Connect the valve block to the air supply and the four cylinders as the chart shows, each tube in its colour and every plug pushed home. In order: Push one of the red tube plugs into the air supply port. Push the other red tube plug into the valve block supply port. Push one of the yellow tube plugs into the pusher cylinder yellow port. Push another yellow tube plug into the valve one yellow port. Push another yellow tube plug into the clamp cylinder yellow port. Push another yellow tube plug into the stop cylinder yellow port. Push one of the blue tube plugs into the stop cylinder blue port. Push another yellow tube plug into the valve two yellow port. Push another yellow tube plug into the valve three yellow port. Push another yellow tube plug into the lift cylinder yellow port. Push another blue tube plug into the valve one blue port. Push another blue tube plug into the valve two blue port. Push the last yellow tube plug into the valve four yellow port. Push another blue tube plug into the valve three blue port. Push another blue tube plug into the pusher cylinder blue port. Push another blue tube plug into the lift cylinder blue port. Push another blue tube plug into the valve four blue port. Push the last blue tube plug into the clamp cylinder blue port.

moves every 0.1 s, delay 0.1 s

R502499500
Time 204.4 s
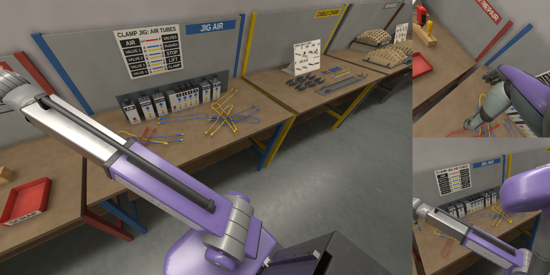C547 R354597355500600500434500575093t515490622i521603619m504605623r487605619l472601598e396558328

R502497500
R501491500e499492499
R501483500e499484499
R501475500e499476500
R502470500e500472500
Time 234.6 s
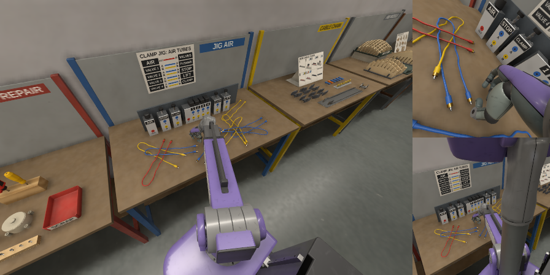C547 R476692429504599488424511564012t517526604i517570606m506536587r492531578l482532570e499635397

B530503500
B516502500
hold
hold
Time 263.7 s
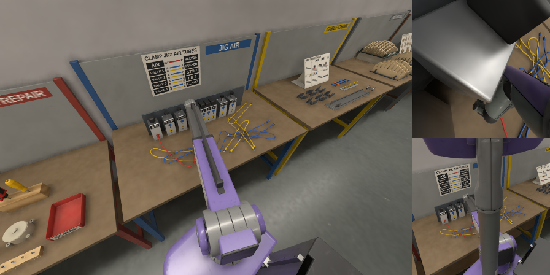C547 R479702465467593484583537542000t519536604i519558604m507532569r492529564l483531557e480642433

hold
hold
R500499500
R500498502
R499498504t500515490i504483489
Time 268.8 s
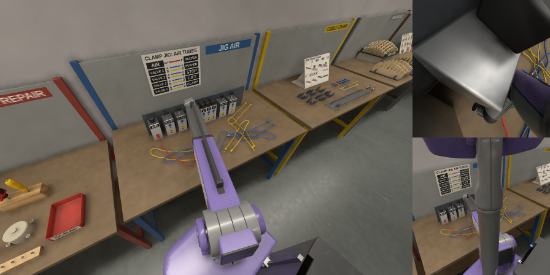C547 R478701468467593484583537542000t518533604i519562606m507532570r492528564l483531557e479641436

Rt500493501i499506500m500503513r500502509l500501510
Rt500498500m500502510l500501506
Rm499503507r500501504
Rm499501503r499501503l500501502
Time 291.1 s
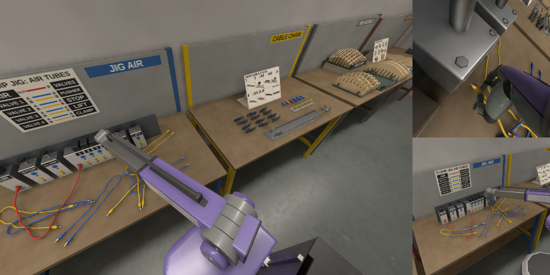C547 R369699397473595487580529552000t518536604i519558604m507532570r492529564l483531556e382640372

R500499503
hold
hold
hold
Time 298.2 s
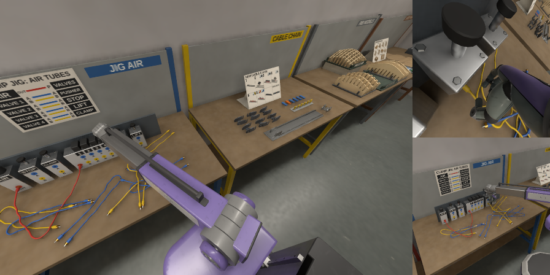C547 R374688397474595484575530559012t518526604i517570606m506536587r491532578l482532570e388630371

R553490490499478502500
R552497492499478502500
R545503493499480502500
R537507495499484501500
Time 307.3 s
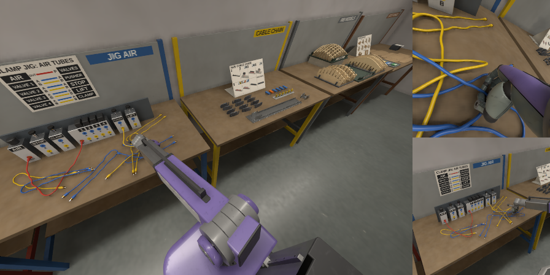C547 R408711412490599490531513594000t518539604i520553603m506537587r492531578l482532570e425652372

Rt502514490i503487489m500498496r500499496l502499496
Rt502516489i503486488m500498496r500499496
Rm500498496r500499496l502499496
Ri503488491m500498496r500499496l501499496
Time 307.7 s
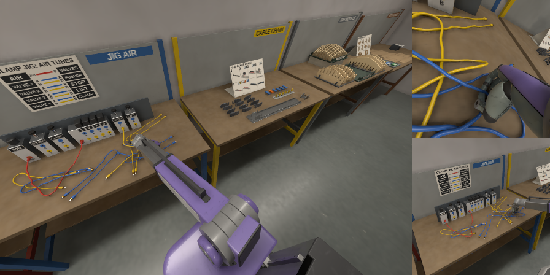C547 R408711412490599490531513594000t518541602i521550600m506535582r492530575l483531566e425652372

Rm500499496r500499496l501499496
Rm500499496r500499496l501499496
Rt502515491i503487490m500499496r500499496l501500497
Rm500499496r500499496
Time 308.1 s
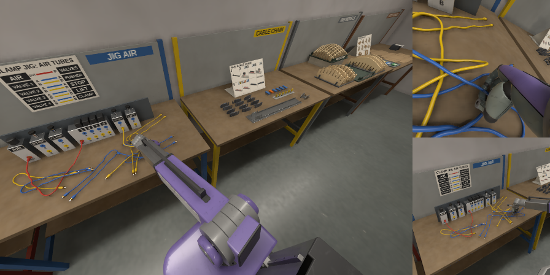C547 R408711412490599490531513594000t517541602i520550601m507533578r492529571l484530561e425652372

Rm500499496r500499496l500501498
R502497500501501500500m500499496r500499496
R505492500502502500500t503515490i503487489m500500496r500500496l500501498
R511487499504503499500
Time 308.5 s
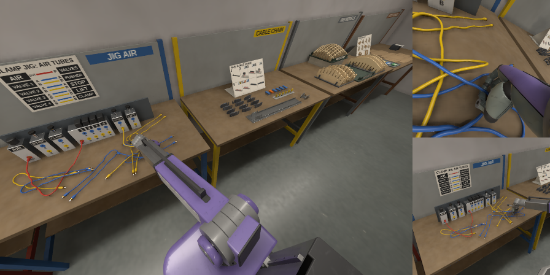C547 R408711412490599491532512594000t517542602i520550601m507532573r492528567l483530559e425652372

R520482497505504498500m500501498
R531480495504505498500m500500498r500501498
R540480493503505499500
R546483492501505500500r499501498
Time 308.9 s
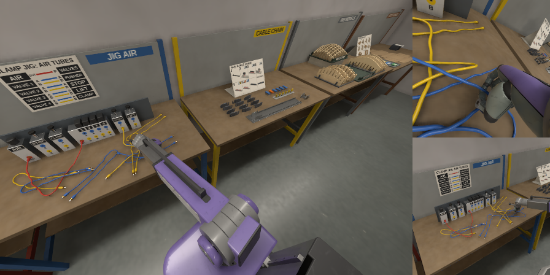C547 R416701411491600497536506593000t517542602i520550601m507532570r492528565l483531557e433643367

R548486492501505500500
R548486493500505500500
R548483494500506499500r500500498
R546478497500507499500
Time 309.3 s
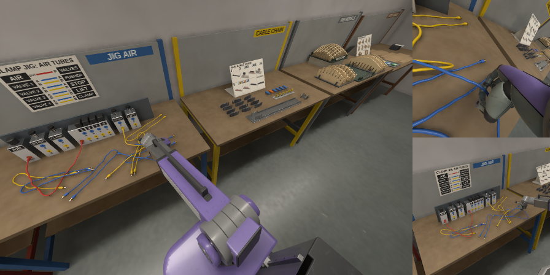C547 R433699409491600498542506590000t517542602i520550601m507532570r492529565l483531557e447642364

R545475499500509499500
R543471500500510500500
R540469501500511500500
R539477503500512500500
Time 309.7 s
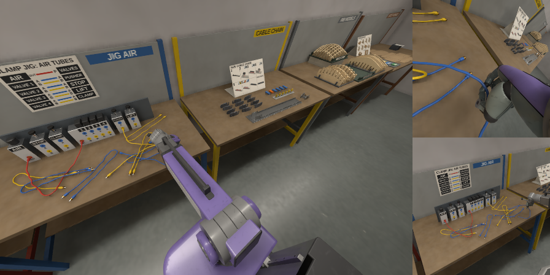C547 R450689408491600499553506585000t517542602i520550601m507532570r492529564l483531557e459634363

R539495507500512499500
R535516511500510499500
R526533514500507499500
R517540513500505500500
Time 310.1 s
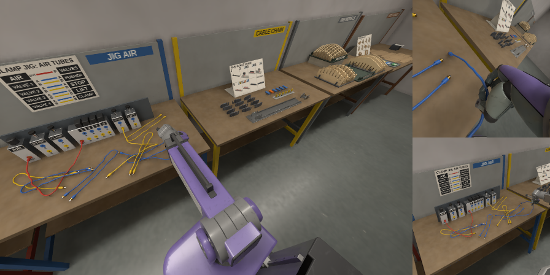C547 R463689411491600500564506577000t517542602i520550601m507532570r492529564l483531557e466636367

R512539512500504500500
R509532509
R508524507500502499500
R505516504
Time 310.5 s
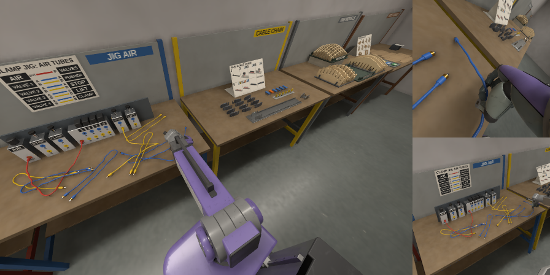C547 R467703415491600500567506574000t517542602i520550601m507532570r492529564l483531557e468647371

R503507502
hold
R501499500
hold
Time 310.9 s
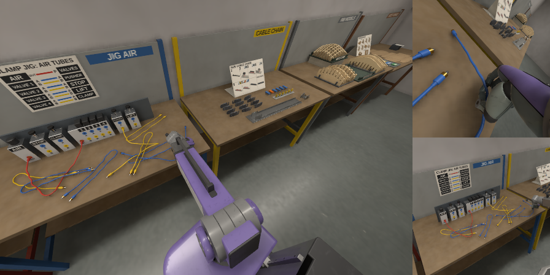C547 R468706416491600501568505573000t517542602i520550601m507532570r492529564l483531557e468649372

hold
hold
hold
hold
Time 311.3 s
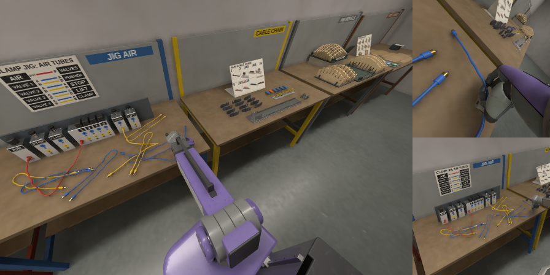C547 R468706416491600501568505573000t517542602i520550601m507532570r492529564l483531557e468649372

hold
R500500499498500502500t503514492i503488491m500500501r500500499
R500500499496500504500t501502504i500498504m500500504r500500503l500500502
R501499500494500506500t497482514i496522516m500502511r499501506l500501509
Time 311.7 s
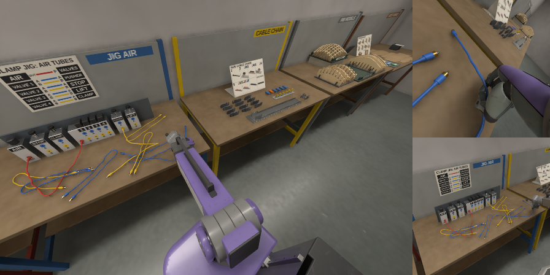C547 R468706416490600499568507573000t517542603i520550602m507532570r492529564l483531557e468648373

R501499501493500507500t498468514i495537516m500502513r499502512l500500511
R501499500493500507500t496468510i495537510m499504513l499501511
R500499500495500505500t497475503i497526502r500502506
R501501500497500503500t499489501i499519501r500501503l500502504
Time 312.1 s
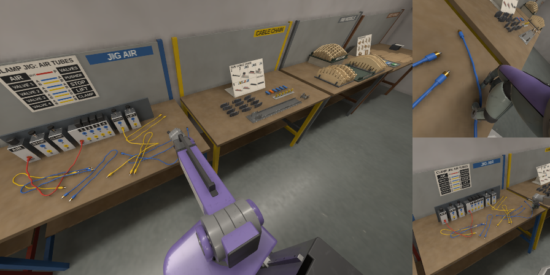C547 R467706416482598491567519572030t514511618i516578618m506535584r491531576l482531568e471646376

Rt501497500i499517500
Rt501502500i499517499
R501503501t501502500i499517499
Ri499517498
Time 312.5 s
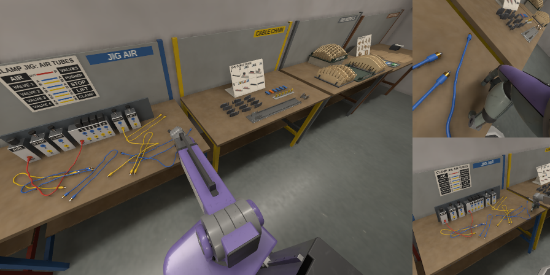C547 R468701416481598490566520572040t514506618i515585619m506536587r492531579l482533570e472642377

R501503500i499515498
hold
R502502500
R504494499i500508498
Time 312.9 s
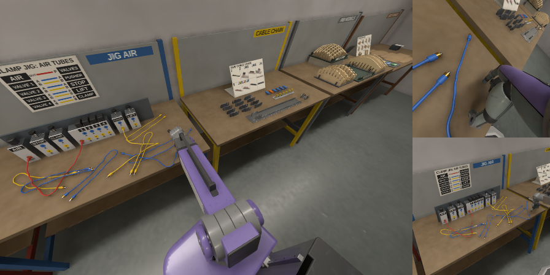C547 R467705416481598491567520572044t515506619i515593619m506536587r492531579l482533570e472645376

R506485497i500505499
R508474494i500495501
R508469493i500490502
R508471493i500490501
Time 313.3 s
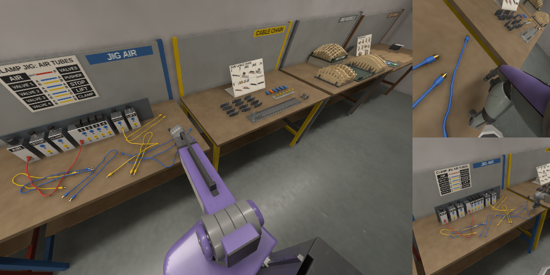C547 R469699414480598490567521571045t515506619i515597618m506536587r492531579l482533570e474639374

R506477495t502500500
R504487497t503499500
hold
hold
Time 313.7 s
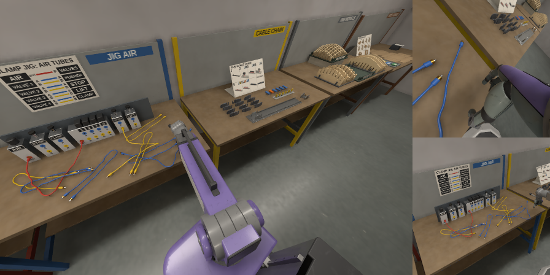C547 R471691413480597490567521571042t517506619i515589619m506536587r492531579l482533570e475634373

Rt498500500
Rt497501500
hold
hold
hold
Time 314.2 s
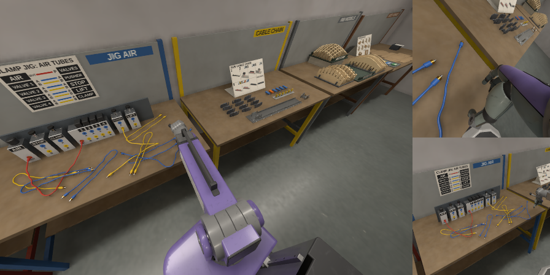C547 R471691413480597489567521571041t515507619i515589619m506536587r492531579l482533570e475634373

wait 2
R490499496500495500500t500502496i500496495
R478499492501490499500t500506491i500493490
R462500486502484499500t501509489i501490487
R453500483502480499500t502511491i502490491
R446500480502477499500t502510493i502490495
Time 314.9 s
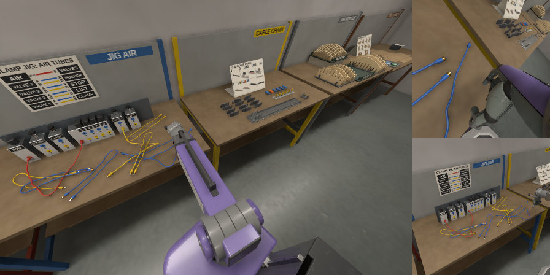C547 R462691409483598488556519580029t516514609i516580608m506536587r492531579l482533570e468634368

R443500480503476499500t501510496i501491499
R441500479503475499500t500504499i500498499r500500499
R441500479503475500500t500509497i501492497m501499497r500499496l501499498
R443498480503474501500t500501500i500497500m501500500r500500499l500500501
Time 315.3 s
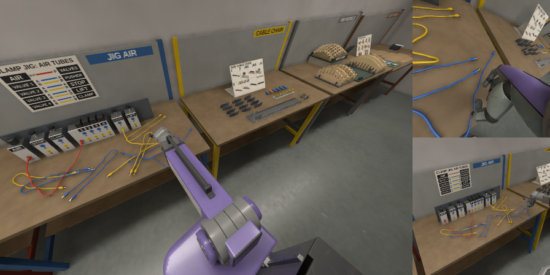C547 R441692402490599488529515594015t517524605i517572605m506536587r492531578l482533570e455635360

R443498480503474501500i500499500m500500501l500500501
R444497482503475501500t501503499i501495499m500500499r500500499l501500500
R443498482503475501500t500499500i500501500m500501501r499500500l500500501
R443499482503475501500t500502499i500497499m500501500r500500499l501500500
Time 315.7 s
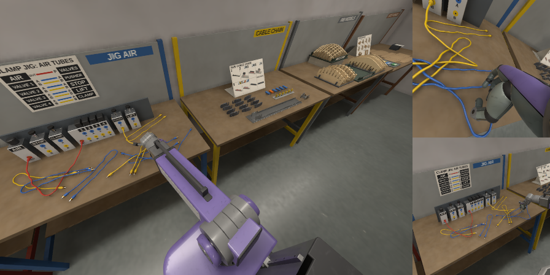C547 R420691395494599489498511599009t517528604i518567604m506536586r492531578l482532570e443635354

R443501481503475502500t500498500i500503501r500500501l500500501
R443503480502475502500t500499500i500502501m500500501
R443505480502475502500
R443506479502475502500
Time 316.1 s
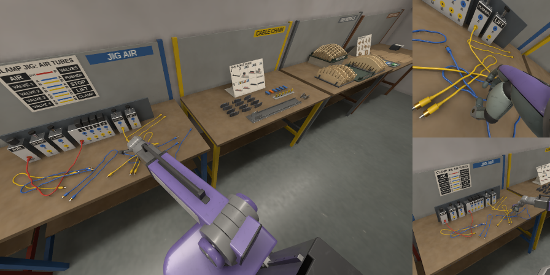C547 R398692388497600491466508594011t517527603i518569605m507537587r492531578l482532570e430637351

R443508479502475503500
R443508479502475503500
R445508480502476503500
R450507483502479503500
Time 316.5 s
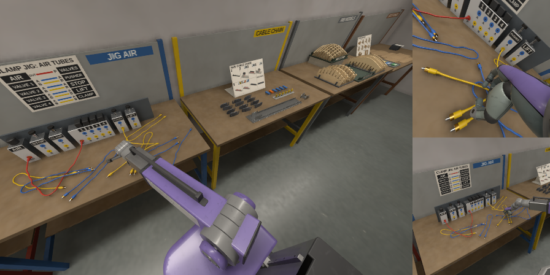C547 R378692379498600493437504578012t517526604i518569605m507536587r492531579l482532570e418637349

R458506486501481503500
R468504490501485503500
R477503493501489503500
R488501497
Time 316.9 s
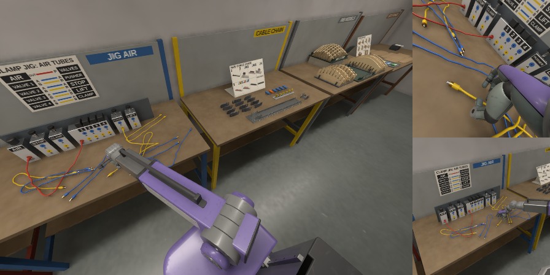C547 R362694374497600494421501561012t517526604i518569605m507536587r492531579l482532570e409640349

hold
hold
hold
hold
hold
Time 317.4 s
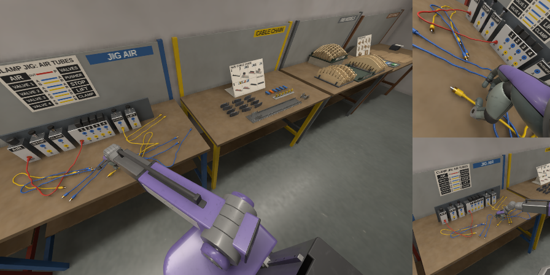C547 R360695373496600495419500559012t517526604i518569605m507536587r492531579l482532570e408641349

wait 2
R500501498500499500500
R497507493500499501500
R494513488501499502500
R492518484
R493519484501499502500
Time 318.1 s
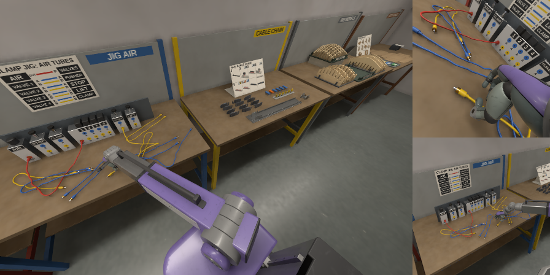C547 R358698370494600495419498558012t517526604i518569605m507536587r492531579l482532570e407645346

R494519488
R497517493501500501500
R498513497
R500508499
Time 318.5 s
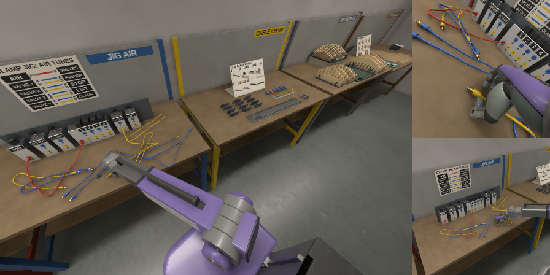C547 R356705366493600496418497558012t517526604i518569605m507536587r492531579l482532570e405651343

R501504499
R502502500
Rt500500501
R501501500i499499500
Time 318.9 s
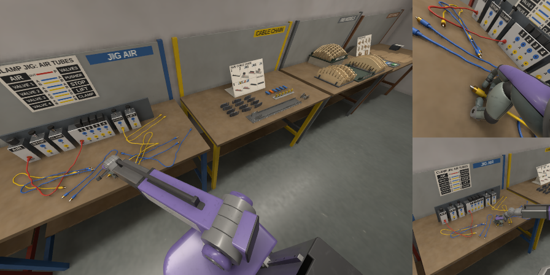C547 R356707366493600496419496558012t517527603i518570605m507536587r492531579l482532570e405652343

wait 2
Rt500499502
hold
Rt500503501i500497500
R502502501t501504501i501495500
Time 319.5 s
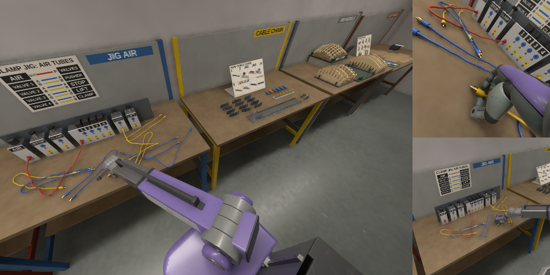C547 R355707366493600496419496558011t517527604i517569605m507536587r492531579l482532570e405652343

R502503501
Rt501504500i501495499
Ri500495499
hold
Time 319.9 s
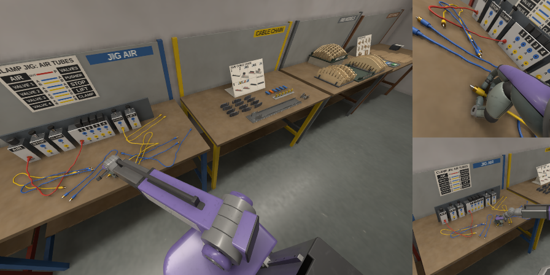C547 R355711367493600496419497559005t518530603i518563604m507536587r492531579l482532570e404656344

Rt500502501i501496499
Rt500503501i501496499
Ri501496499
Rt500500501i499500500r500500499
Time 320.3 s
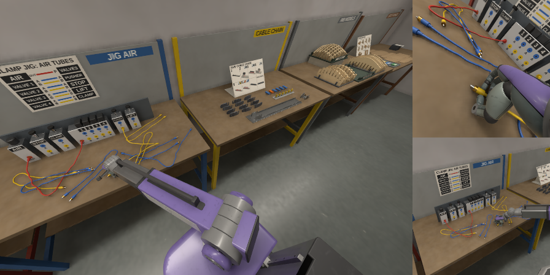C547 R355711367493600496419497559000t518533603i519559604m507536587r492531579l482532570e404656344

Rt501505499i501494497m500499498r500499497l501500499
Rt501510496i502489493m500498496r500499496l501499497
Rt501515493i503485490m500498496r500499496l502499496
Rm500498496r500499496l502499496
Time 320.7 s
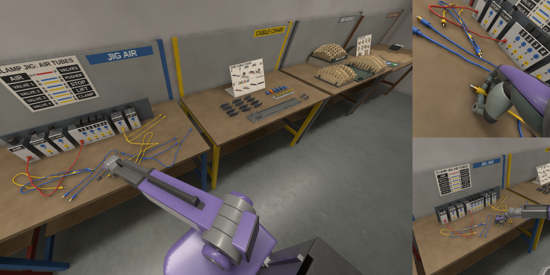C547 R356707366493600496419496558000t518535602i519558603m507535584r492531576l482531568e405652343

Rt502514493i504484489m500498496r500499496l502500496
Ri503484489m500498496r500499496l501500496
Rm500499496r500499496l501499496
Rm500499496r500499496l501499496
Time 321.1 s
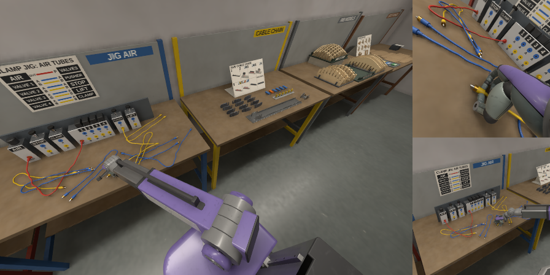C547 R356707366493600496419496558000t518536602i519558603m507533580r492530572l483531563e405652343

Rm500499496r500499496l501500497
Rm500499496r500499496
Rm500499496r500499496l500501498
hold
R501498500m500500497r500500497l500501498
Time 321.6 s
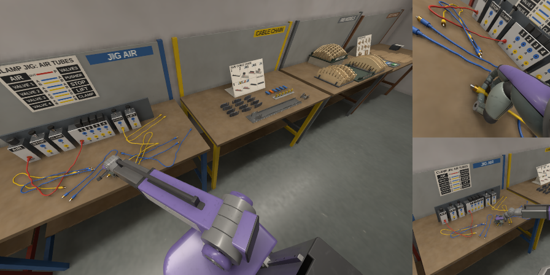C547 R355711367493600496419496558000t518536603i519558603m507531573r492528567l483531558e404656344

R501492500
R502482500499502500500
R507470499498507500500t501514492m500501498r500501498
R513466497496514499500
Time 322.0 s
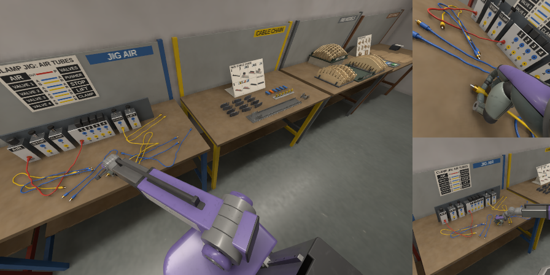C547 R357702366493600495420497560000t518536603i519558604m507532571r492528565l483531557e406647342

R520469494494521498500
R524474493493526498500
R526476492492529499500
R527477492492529500500
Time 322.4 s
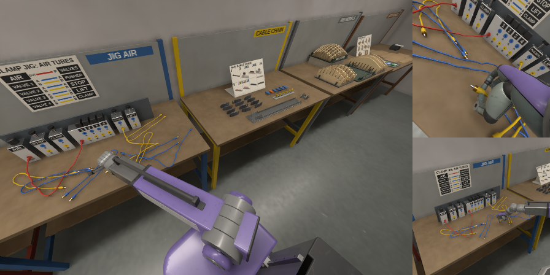C547 R364692363492599489442505581000t517536603i519559604m507533570r492529565l483531556e409637337

R527478492492529500500
R527479492493528501500
R525480493493527501500
R522482494494525502500
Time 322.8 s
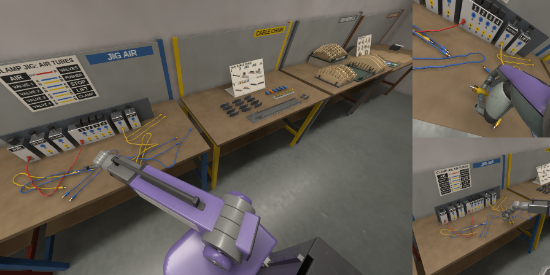C547 R374684360485598483475513596000t517536604i519558604m507533570r492529565l483531556e414629331

R517485495495521501500
R512490496496514501500
R507495498498507500500
hold
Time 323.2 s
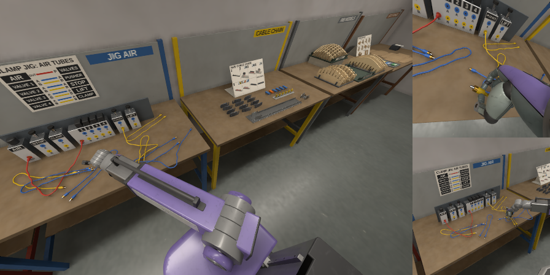C547 R378680359480596482494517598000t517536604i519558604m507533570r492529565l483531556e416625329

hold
hold
hold
Rt503514490i503484489r499500498
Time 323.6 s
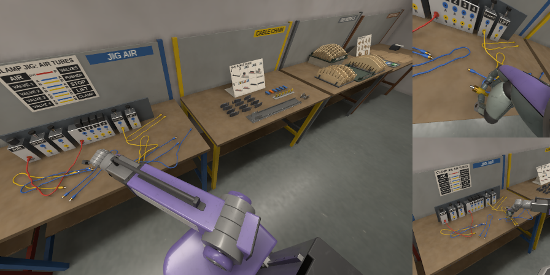C547 R378680359481596482495517598000t517536604i519558604m507533570r492529565l483531556e416625329

hold
hold
hold
B502502500
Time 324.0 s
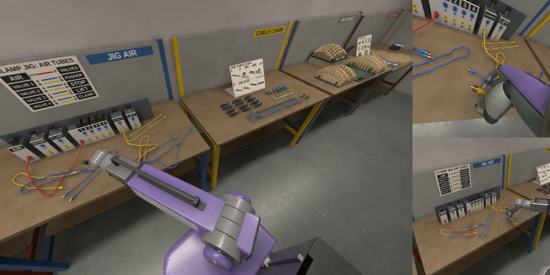C547 R378680359481596482495517598000t517537603i520559604m507533570r492529564l483531556e416625329

B508506500
B518512500
B529518500
B538524500
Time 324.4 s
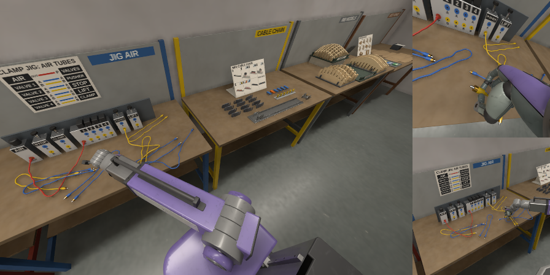C547 R370684361480596482496517598000t517537603i520559604m507533570r492529564l483531556e407630331

R499500501 B545530500
B552534500
B556537500
B559538500
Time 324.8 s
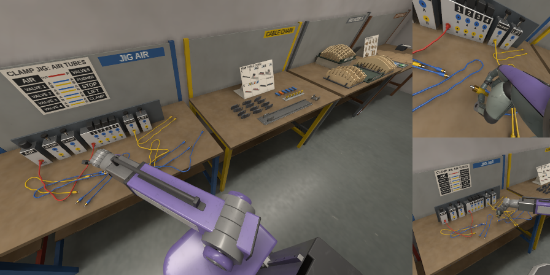C546 R370680363480596482496517598000t517537603i520559604m507533570r492529564l483531556e407626334

B559539500
B557537500
B555536500
B549532500
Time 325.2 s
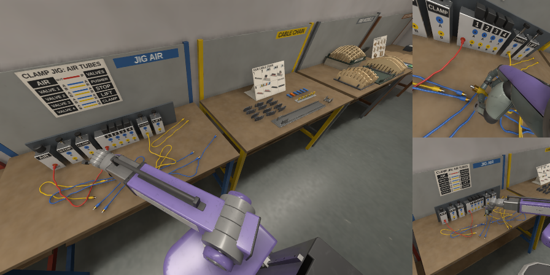C547 R366683360480596482496517598000t517537603i520559604m507533570r492529564l483531556e404628330

B542528500
B534522500
B526516500
B515510500
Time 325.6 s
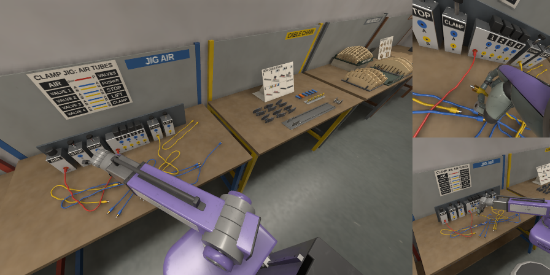C547 R372684363481596482495517598000t517537603i520559604m507533570r492529564l483531556e409629333

hold
hold
Rt504514491i503484490
hold
